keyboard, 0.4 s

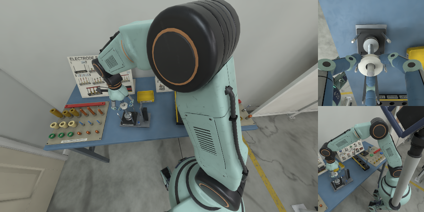R -200 486 354, -2 100 0, 53 1 85, 38, tips 0 -28 146, 22 13 147, -24 13 146. Base. Head -24 54. Camera 1520, 0 81 58, 100 0 0

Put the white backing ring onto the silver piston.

> f6 x15
